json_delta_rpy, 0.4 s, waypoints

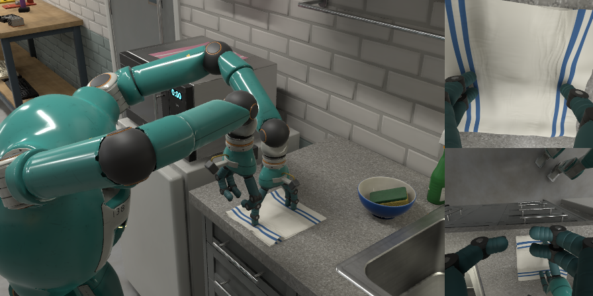R 458 -82 161, -2 2 -100, -71 70 2, 24, tips 0 -21 129, 12 20 131, -12 20 131. L 524 102 17, 1 0 -100, -69 -72 -1, 110, tips 0 64 146, 12 -63 147, -12 -63 147. Camera 600 -1042 805, -16 87 -46, 99 17 -2

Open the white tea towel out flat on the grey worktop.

{"right": {"position": {"x": 0.2, "y": -0.3, "z": 0.2}, "thumb": {"thumb_x": 0.0, "thumb_y": -0.1, "thumb_z": 0.0}, "index": {"index_x": 0.0, "index_y": 0.2, "index_z": -0.5}, "middle": {"middle_x": 0.0, "middle_y": 0.2, "middle_z": -0.5}}, "left": {"position": {"x": 4.2, "y": 1.2, "z": 22.0}, "rotation": {"roll": 0.4, "pitch": -0.4, "yaw": 3.7}, "grip": 0.67, "thumb": {"thumb_x": 0.0, "thumb_y": -11.9, "thumb_z": -0.2}, "index": {"index_x": 0.0, "index_y": 14.0, "index_z": 0.0}, "middle": {"middle_x": 0.0, "middle_y": 14.6, "middle_z": 0.1}}}
